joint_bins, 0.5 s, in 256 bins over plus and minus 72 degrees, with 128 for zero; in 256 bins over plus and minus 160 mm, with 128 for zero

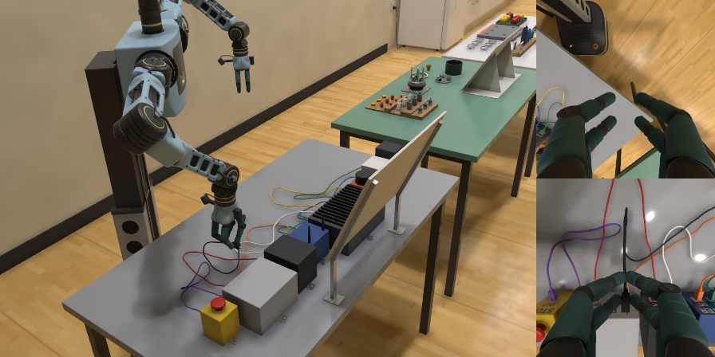R joints 75 92 -128 126 54 -49 -3, 237 -360 137, -2 1 -100, 64 77 0, 0, tips 18 -6 130, 19 7 130, -19 13 131, -19 -13 131. L joints 12 124 -40 130 103 -51 -69, 299 418 319, 0 0 -100, -1 100 0, 25, tips 18 20 131, 19 -21 131, -19 -20 131, -19 21 131. Torso joints 902. Base. Camera 343 -1633 1051, 1 87 -49, 100 -5 -6

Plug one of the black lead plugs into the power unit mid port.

103 110 139 97 135 151 123 0 128 151 112 128 98 101 128 99 104 128 158 104 128 128 128 128 128 128 128 57 128 128 128 128 128 128 128 128 128 128 128 128 127 128 128 128
